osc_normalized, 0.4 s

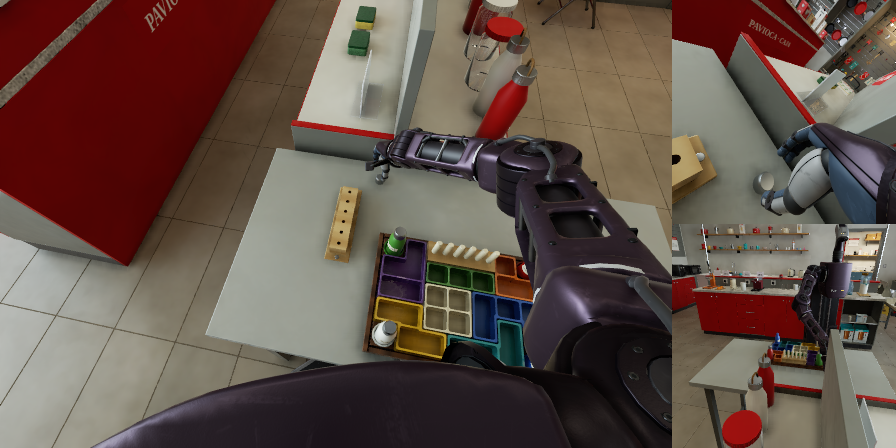R 615 -207 52, -1 1 -100, 100 1 -1, 44, tips 13 11 105, 20 68 105, 6 68 105, -8 34 56, -18 33 50. Base. Camera 117 -11 699, 48 -7 -88, -15 -99 0

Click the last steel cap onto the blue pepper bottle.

[-0.002, -0.002, 0.001, 0.000, 0.000, 0.000, -0.11, 0.000, 0.000, 0.000, 0.000, 0.000, 0.000, 0.000, 0.000, 0.000, 0.000, 0.000, 0.000, 0.000, 0.000, 0.000, 0.000, 0.000, 0.000]
